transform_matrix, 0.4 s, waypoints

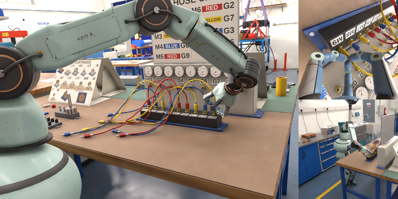R 594 -279 887, 51 59 -62, 39 49 78, 8, tips 0 -13 129, 10 5 132, -10 5 132. Base. Camera -315 -592 1179, 80 55 -25, 55 -83 -9
matrix: -0.765 0.386 0.515 0.594 0.643 0.490 0.589 -0.279 -0.025 0.782 -0.623 0.887; gripper: 0.008; thumb: 0.000 -0.013 0.129; index: 0.010 0.005 0.132; middle: -0.010 0.005 0.132
base: 0.000 0.000 0.000

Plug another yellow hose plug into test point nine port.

matrix: -0.766 0.389 0.512 0.595 0.643 0.490 0.589 -0.278 -0.022 0.780 -0.625 0.890; gripper: 0.000; index: 0.002 0.002 0.127; middle: -0.001 0.000 0.126
